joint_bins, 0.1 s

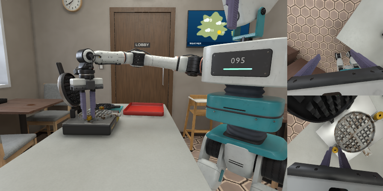R joints 103 53 -108 62 -79 88 -82, 547 -458 91, 0 1 -100, -100 1 0, 26. L joints 130 21 -95 62 -60 115 -134, 475 157 387, 0 0 -100, 0 -100 0, 128. Torso joints 332. Base. Camera 829 216 290, -67 -73 -15, -74 67 1

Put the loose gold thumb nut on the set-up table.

129 128 126 128 130 127 97 1 128 128 128 129 128 128 128 255 129 128 128 128
